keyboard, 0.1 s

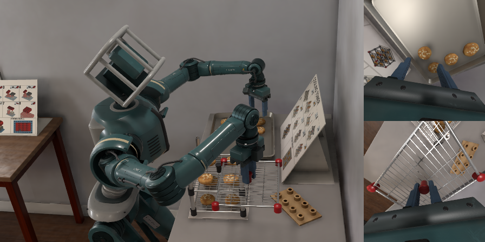R 106 861 1159, 0 100 -1, 67 0 74, 23. L 226 1012 1842, 0 100 0, -59 0 81, 68. Base. Camera 1127, -5 49 87, 99 11 0

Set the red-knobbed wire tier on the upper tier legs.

R> a6 w17 x23
